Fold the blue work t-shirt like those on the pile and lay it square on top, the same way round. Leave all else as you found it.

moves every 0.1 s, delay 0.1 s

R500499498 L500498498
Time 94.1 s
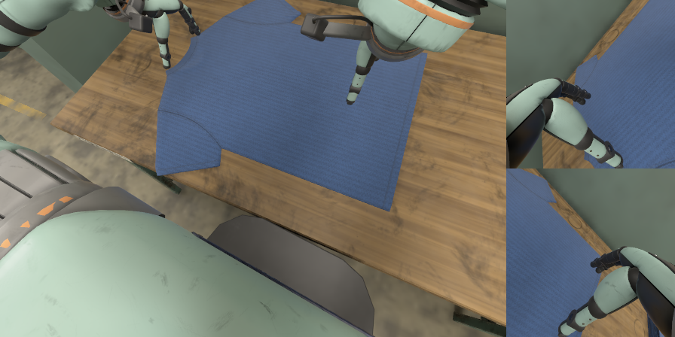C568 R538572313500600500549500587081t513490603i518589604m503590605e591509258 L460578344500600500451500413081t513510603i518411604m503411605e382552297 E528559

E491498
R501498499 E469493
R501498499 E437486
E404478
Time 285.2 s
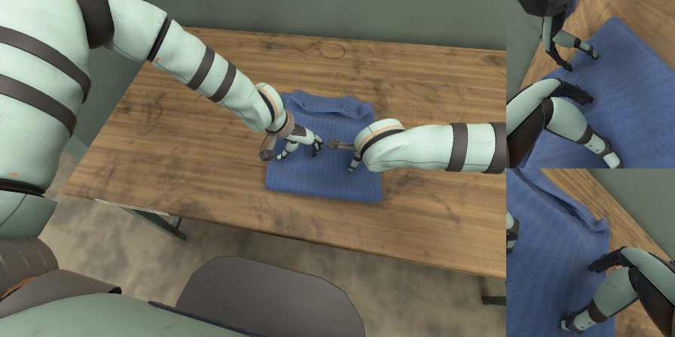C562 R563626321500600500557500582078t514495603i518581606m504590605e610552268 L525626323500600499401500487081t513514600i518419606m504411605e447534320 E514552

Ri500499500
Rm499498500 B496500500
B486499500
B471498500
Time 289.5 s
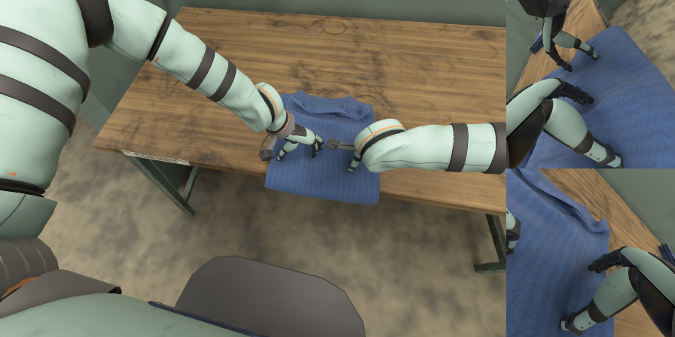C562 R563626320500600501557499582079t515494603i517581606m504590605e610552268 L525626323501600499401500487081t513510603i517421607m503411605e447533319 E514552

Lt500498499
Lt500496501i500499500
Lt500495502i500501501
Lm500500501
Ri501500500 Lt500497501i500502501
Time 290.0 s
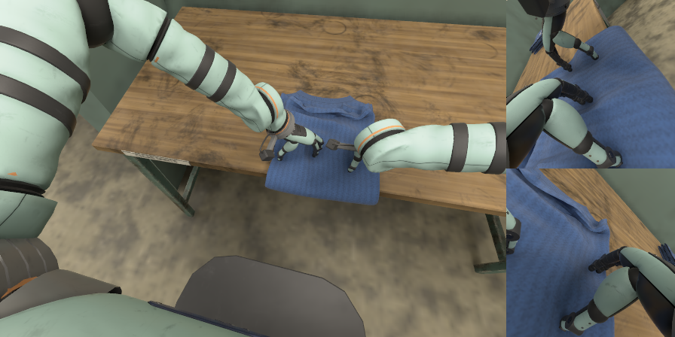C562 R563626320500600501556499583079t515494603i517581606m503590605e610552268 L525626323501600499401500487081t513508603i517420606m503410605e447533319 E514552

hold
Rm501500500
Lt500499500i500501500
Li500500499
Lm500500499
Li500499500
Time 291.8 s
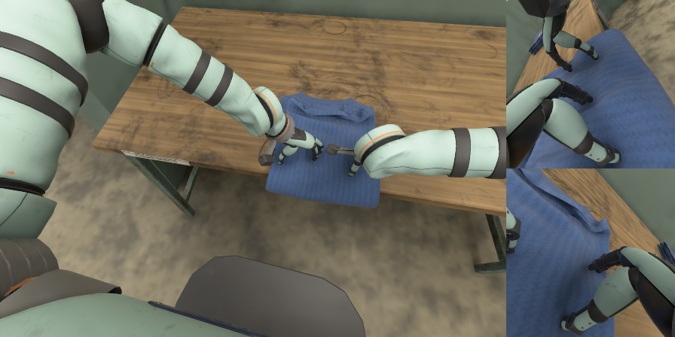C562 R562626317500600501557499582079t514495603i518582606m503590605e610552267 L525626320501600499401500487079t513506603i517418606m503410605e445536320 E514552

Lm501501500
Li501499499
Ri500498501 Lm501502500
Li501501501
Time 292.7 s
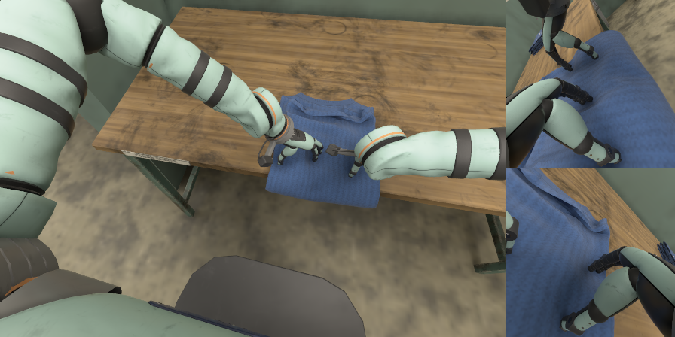C562 R562626317500600501557499582078t514495603i517580606m503589606e610552267 L524626319501600499401500487079t513506603i518418606m504410605e444536320 E514552

R498492498 L499493498t501500500
R498490498t500498501 L499490498i500502501
R499488499t499496501i500506499 L499488498t500503500i500495499
R499487499i500509498m500501499 L500487498t499504500i500492498m499499499
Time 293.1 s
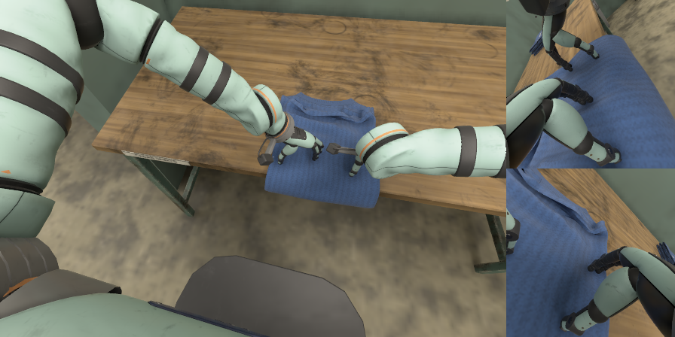C562 R562623316500600500557500582078t514494603i518580606m503589606e610550267 L524623319500600499401500487078t514506603i518420606m504411606e444533319 E514552

R499486499t499497499 L500486499i500492498
R500486499 L499487499t500502500i500495499
R500487499 L499487498500499500500t500501500
R499488499501499500500t500499500i500501500 L500488498500498499500
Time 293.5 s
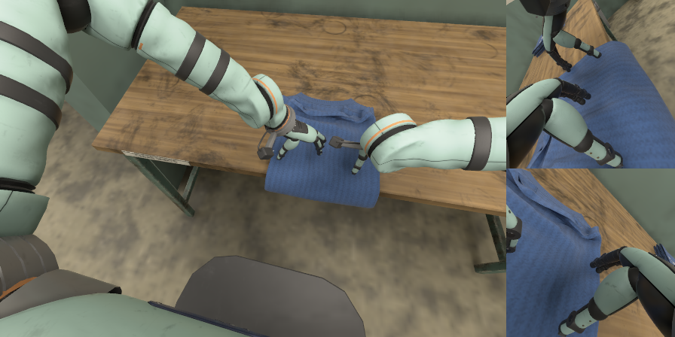C562 R562618316500600500557500582081t513490603i518588604m503590605e611547266 L524618319500600499401500487081t513510603i518411604m503410605e444527318 E514552

R499489499502498499500 L499490498501496498500
R499490499504497498500 L498492497504491497500
R499491498507496497500 L498492498506487495500
R498492497508496497500 L498491499506486493500
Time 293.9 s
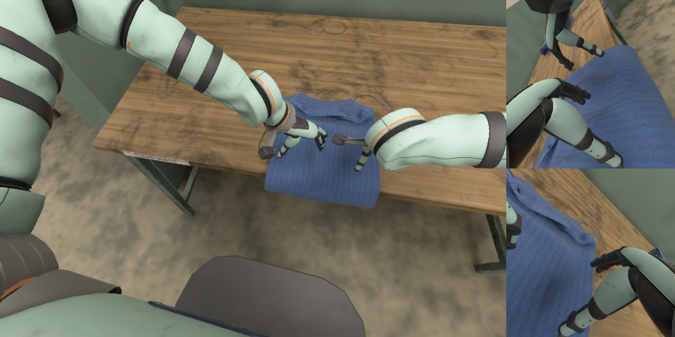C562 R562614317501600504554496584081t513489603i518589604m503590605e612545265 L524614319503600502402503479081t513511603i518411604m503410605e439530319 E514552

R499492496508496497500 L498491498507485493500
R500492496508495497500 L498492498507485493500
R500492496508495497500 L498493498507485493500
R499492496508496497500 L497493498507485494500
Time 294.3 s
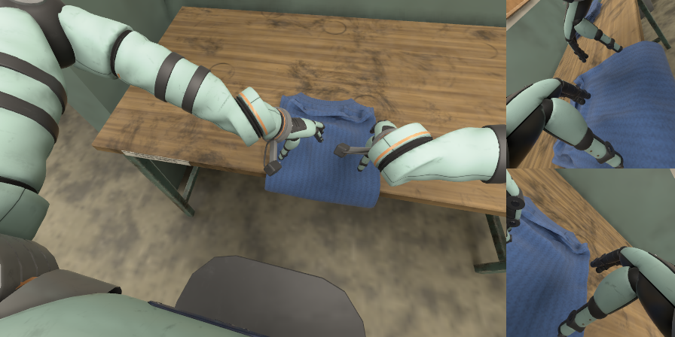C562 R562610316506599516548483586081t513489603i518589604m503590605e614545263 L524611319511598513410516459081t513511603i518411604m503410605e431541319 E514552

R499493496508496496500e501501499 L497493498507485494500
R500494495508495496500e501500498 L497493498507484493500
R499494495508495497500 L497494498507484493500
R500494494508495497500 L497495497506485494500e509518500
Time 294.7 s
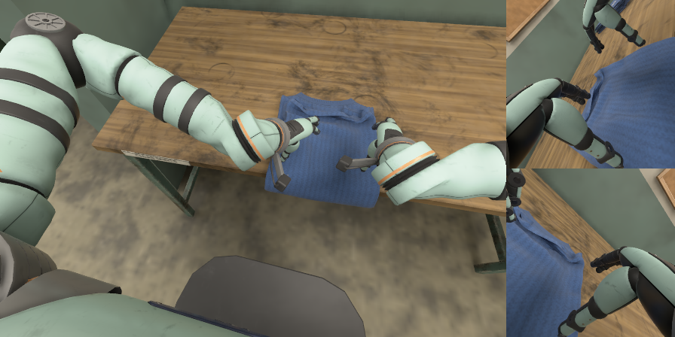C562 R562607315510595529540470587081t513489603i518589604m503590605e615545262 L523608319517595526425529441081t513511603i518411604m503410605e431550320 E514552

R500495494507496497500 L496495497506486494500e510519499
R500496494507496497500 L496495498507486494500e510522499
R500497495507496497500 L496496499507486494500e511524498
R499496495507496497500 L496497498506487495500
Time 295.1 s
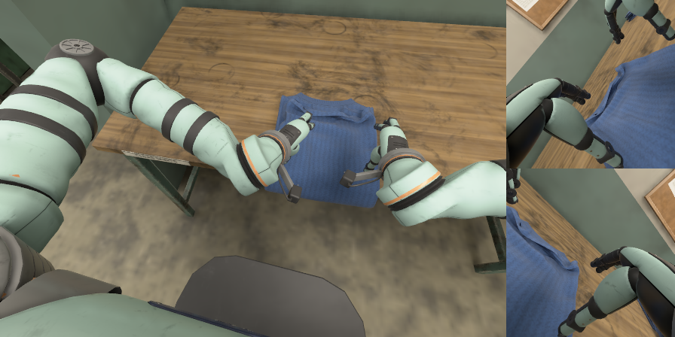C562 R562606313512591540533459585081t513489603i518589604m503590605e616547260 L521606319519590538443542430081t513511603i518411604m503410605e435558319 E514552

R499497494507496497500 L496497497506488495500
R500497494506496497500 L496498498506488495500
R500497495506497498500 L497498498505488496500
R499498495506497498500 L497499498505489496500
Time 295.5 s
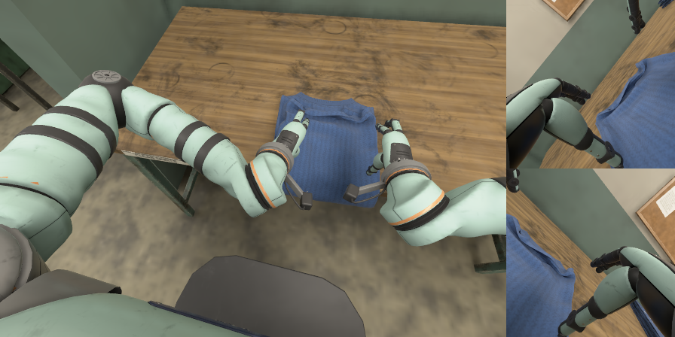C562 R562604311513586549525449582081t513489603i518589604m503590605e618549258 L520604319518585549461552424081t513511603i518411604m503410605e438570317 E514552

R499499495505497498500 L497499499505491496500
R499499495504497498500 L497499499504492497500
R499499496504498498500e503506496 L497499498503493497500
R499498497504498499500e503508494 L497499498503493497500e503521488
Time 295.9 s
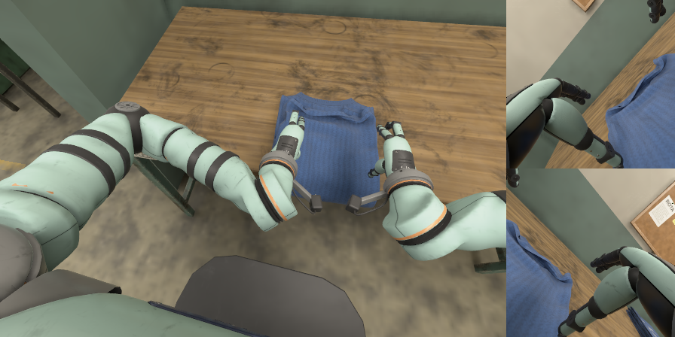C562 R562604310513582556520442579081t513489603i518589604m503590605e619551257 L519604319515581556475558423081t513511603i518411604m503410605e441582312 E514552

R500498497503498499500 L497499499503495498500
R500499498
L499499499501499500500
hold
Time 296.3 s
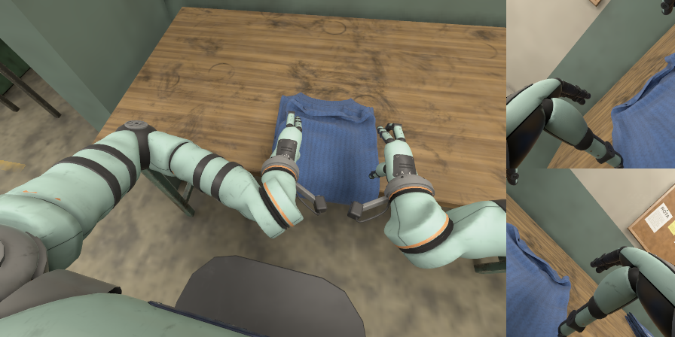C562 R562604309513579560517439577081t513489603i518589604m503590605e620554255 L518604319513579560482561423081t513511603i518411604m503410605e441589309 E514552

hold
hold
hold
R498499499
R498499500
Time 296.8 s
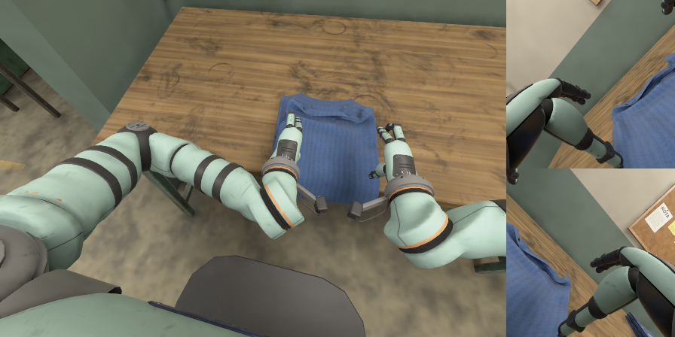C562 R562604309513579560517439577081t513489603i518589604m503590605e620554255 L518604319513579560483562423081t513511603i518411604m503410605e442590308 E514552

hold
R499498499
hold
hold
B493500500
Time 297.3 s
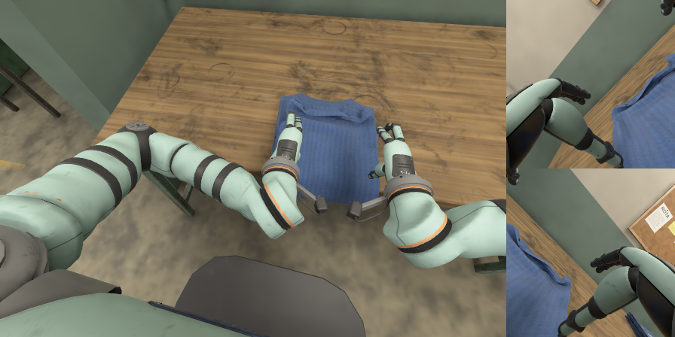C562 R562604309513579560517439577081t513489603i518589604m503590605e620554255 L518604319513579560483562423081t513511603i518411604m503410605e442590308 E514552

B479500500
B465500500
B454500500
B447500500
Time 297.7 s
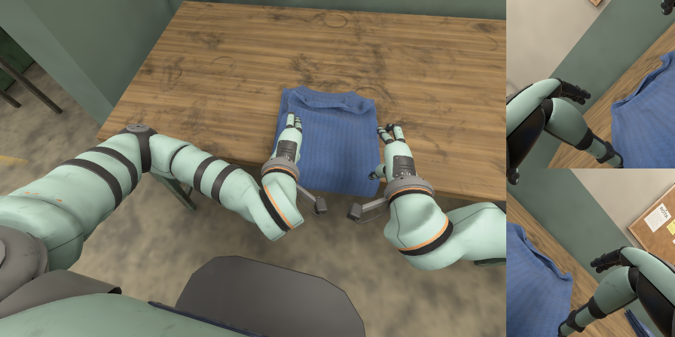C563 R562604308513579560517439577081t513489603i518589604m503590605e620554255 L517604317513579560483561423081t513511603i518411604m503410605e442590308 E514552

B448500500
B455500500
L501501505499500500500 B466500500
B482500500
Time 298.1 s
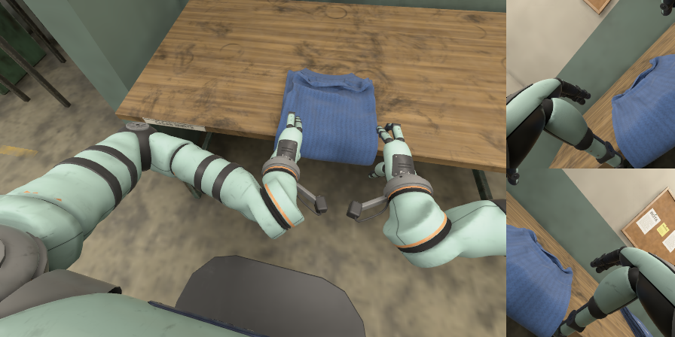C562 R562604310513579560517438577081t513489603i518589604m503590605e621554259 L518604320513578561483562423081t513511603i518411604m503410605e443590312 E514552

hold
L500501504
hold
hold
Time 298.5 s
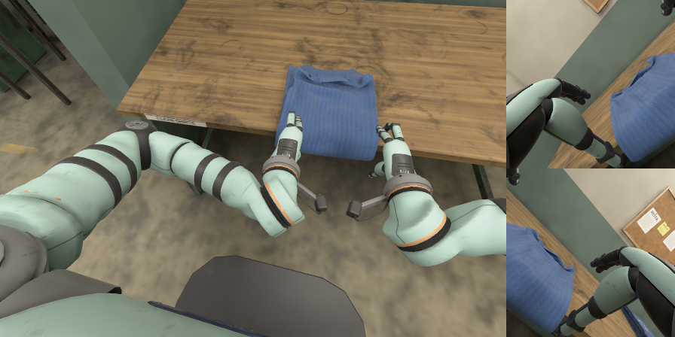C562 R562605309513579560517439577081t513489603i518589604m503590605e619554254 L518605319513579560483561423081t513511603i518411604m503410605e441589307 E514552

hold
hold
hold
hold
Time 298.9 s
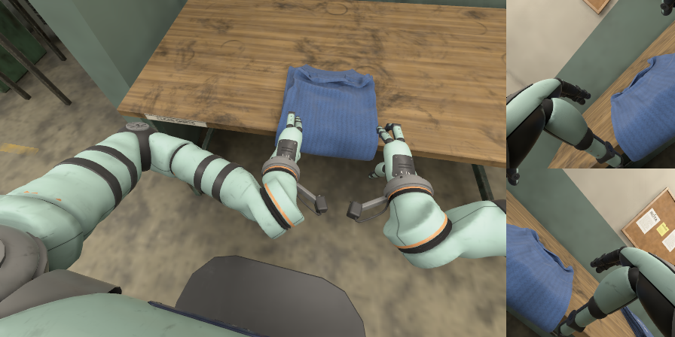C562 R562604309513579560517439577081t513489603i518589604m503590605e620554255 L518604319513579560483561423081t513511603i518411604m503410605e442589309 E514552

hold
hold
R499499498502500500500 L499499498502500499500
R499500498504500499500 L499501498504500499500e499503498
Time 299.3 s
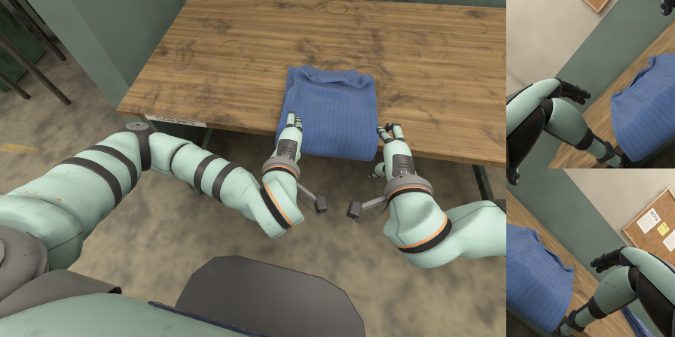C562 R562604309513579560517438577081t513489603i518589604m503590605e620554255 L518604319513579560483562423081t513511603i518411604m503410605e442589308 E514552

R500502498506500498500 L500503498506500499500e499505497
R500504498508500498500e500518496 L500505497508500499500
R500507497510500498500e500526492 L499507497509500498500e499507495
R500509497511500498500e499529491 L499509497511500497500e498510493
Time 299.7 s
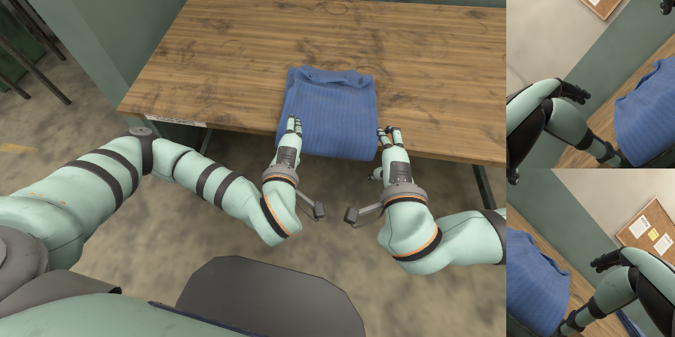C562 R562607309515570569515429569081t513489603i518589604m503590605e620562253 L518607319515571569485571431081t513511603i518411604m503410605e441593306 E514552

R500512497512500498500e498530490 L500512497513500497500e499510492
R500515497514500498500e496532490 L500515498513500498500e499511491
R499517498515500497500e494532489 L499517498514500497500e499512491
R499519498514500497500e492532489 L499519498514501497500e500513489
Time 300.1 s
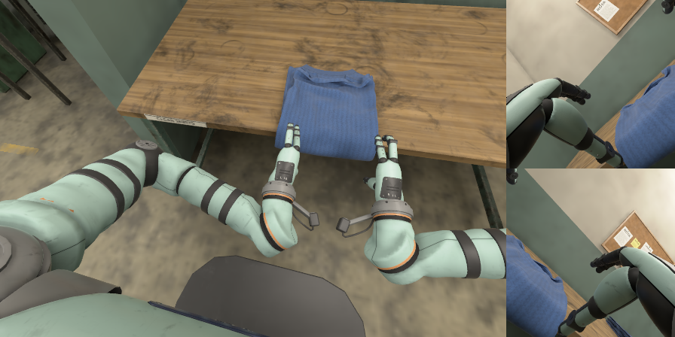C562 R563613309518554582512416553081t513489603i518589604m503590605e618576248 L518613318518554582489584447081t513511603i518411604m503410605e441598302 E514552

R499520498514500497500e491531488 L499519498514501497500e500514488
R500520499514500497500e489530488 L499519499514500497500e501514487
R500521501513500498500e488528489 L499520500513500497500e502514486
R500521502511500498500e487526490 L500520502511501498500e502513486
